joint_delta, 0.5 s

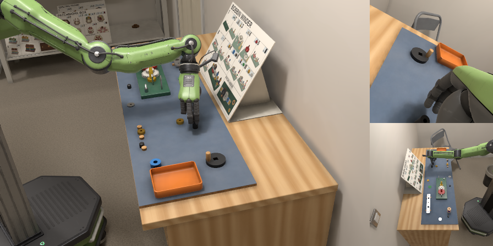R joints 35 46 51 -105 102, 409 -644 53, 0 0 -100, -72 -70 0, 29, tips 15 25 125, 24 69 125, 6 69 125, -10 41 66. Torso joints 700. Base. Camera -294 -1529 780, 50 67 -55, 77 -63 -6

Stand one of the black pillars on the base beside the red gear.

R489492488531497503t500498500i500502500m500502500r500500500 B500500500
